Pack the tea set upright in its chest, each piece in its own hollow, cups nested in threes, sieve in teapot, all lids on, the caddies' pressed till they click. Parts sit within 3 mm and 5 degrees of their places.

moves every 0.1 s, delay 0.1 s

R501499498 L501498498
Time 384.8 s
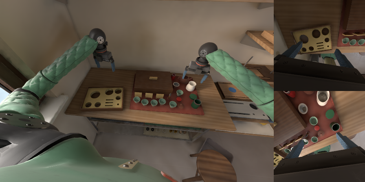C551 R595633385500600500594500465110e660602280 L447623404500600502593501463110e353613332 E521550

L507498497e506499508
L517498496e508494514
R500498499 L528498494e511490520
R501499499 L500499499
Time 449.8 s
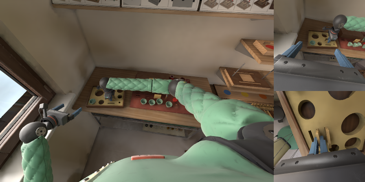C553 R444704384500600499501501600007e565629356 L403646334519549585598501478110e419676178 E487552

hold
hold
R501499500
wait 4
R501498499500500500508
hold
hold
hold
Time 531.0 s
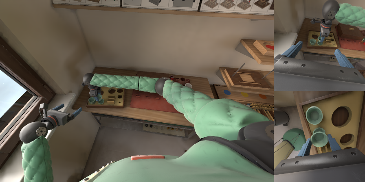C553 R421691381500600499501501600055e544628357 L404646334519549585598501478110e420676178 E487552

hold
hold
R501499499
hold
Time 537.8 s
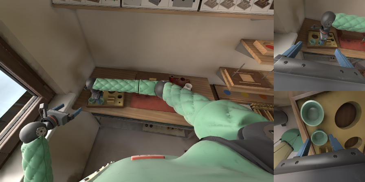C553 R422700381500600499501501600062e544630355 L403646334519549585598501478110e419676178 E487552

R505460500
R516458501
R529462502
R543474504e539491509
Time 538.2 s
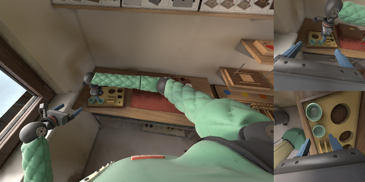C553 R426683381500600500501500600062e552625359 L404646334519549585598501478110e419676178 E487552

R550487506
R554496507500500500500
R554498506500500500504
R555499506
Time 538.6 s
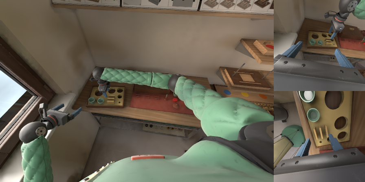C553 R446678383500600500501500600062e572623360 L403645334519549585598501478110e419676178 E487552

R553500506
R553501506e546492494
R554500507
R552499507
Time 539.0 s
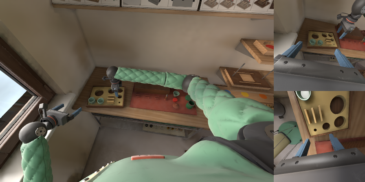C553 R465679386500600500501500600066e587622358 L403646334519549585598501478110e418676178 E487552

R553500506
R553499506
R553499506
R552499506
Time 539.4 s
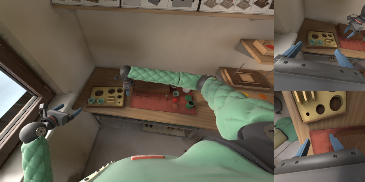C553 R486679389500600500501500600066e606618353 L403646334519549585598501478110e418676178 E487552

R551500506
R550498506e539485487
R551497506
R551498506
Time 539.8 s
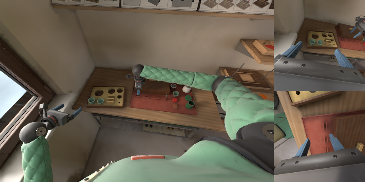C553 R507679391499600500501500600066e624613347 L403646334519549585598501478110e418676178 E487552

R553500506
R553500505
R553499505
R554498504
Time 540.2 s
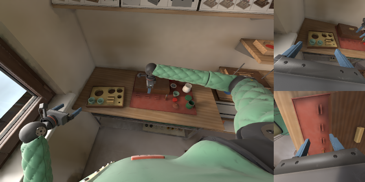C553 R528679394499600500501500600066e639606339 L403645334519549585598501478110e417676179 E487552

R552498504e531479480
R551497505
R550497506
R551498506
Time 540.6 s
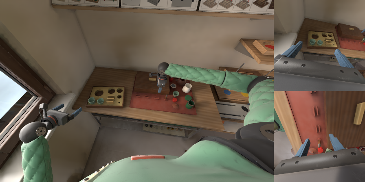C553 R550679396499600500501500600066e653598330 L402646334519549585598501478110e417676178 E487552

R551498506
R553497506
R553498504
R550500503
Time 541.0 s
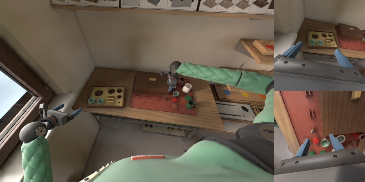C553 R574679399500600499501501600066e665588318 L402646334519549585598501478110e417676179 E487552

R547506504
R536518504
R523529502e500504499
R509531501
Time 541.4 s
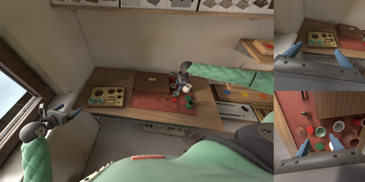C553 R590683401500600500501500600066e669585314 L402646335519549585598501478110e417676179 E487552

R503527501
R499518500
R499511499
R499504498
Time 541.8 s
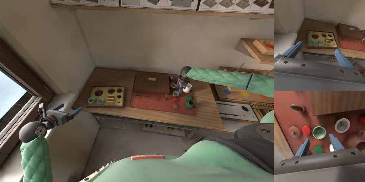C553 R593694402500600499501501600066e668588314 L402645334519549585598501478110e417676179 E487552

hold
hold
hold
hold
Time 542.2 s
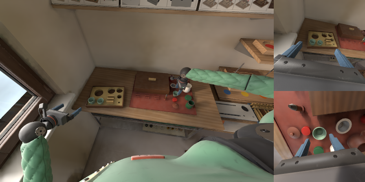C553 R593695402500600500501500600066e667589315 L402645335519549585598501478110e416676179 E487552

hold
R499498499
R497498498
hold
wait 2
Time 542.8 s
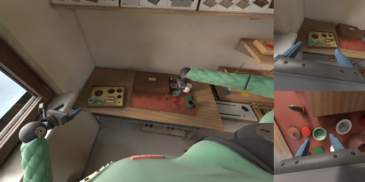C553 R592695402500600500501500600066e667589315 L402645334519549585598501478110e417676179 E487552

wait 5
R499501500
R499505500
R498510500
R498514500
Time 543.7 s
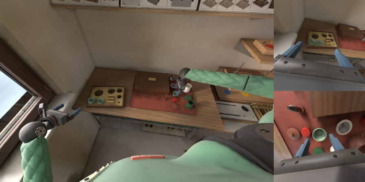C553 R592698402500600499501501600066e666590315 L402645335519549585598501478110e417676179 E487552

R498516500
R499516499501500500500
R499512499
R499507498
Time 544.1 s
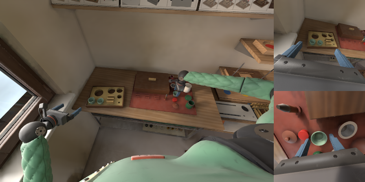C553 R592704402500600500501500600066e665593316 L402645334519549585598501478110e417676179 E487552

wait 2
R499498499
hold
R499499499500500500496
hold
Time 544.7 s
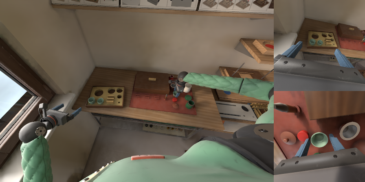C553 R591706402500600500501500600066e664594316 L402645335519549585598501478110e417676179 E487552

R499498499
R499497499500500500496
hold
R500498499500500500496
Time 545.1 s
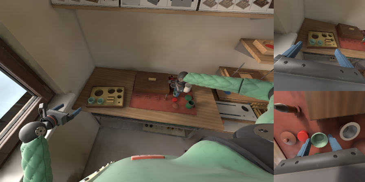C553 R591706402499600500501500600058e664594316 L402645334519549585598501478110e417676179 E487552

hold
R500499499500500500496
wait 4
R499496499
R499492498
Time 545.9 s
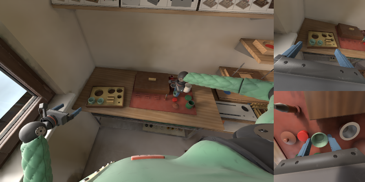C553 R592706402499600500501500600055e664594316 L402645335519549585598501478110e417676179 E487552

R499484499
R500477499
R499468499
R498463498
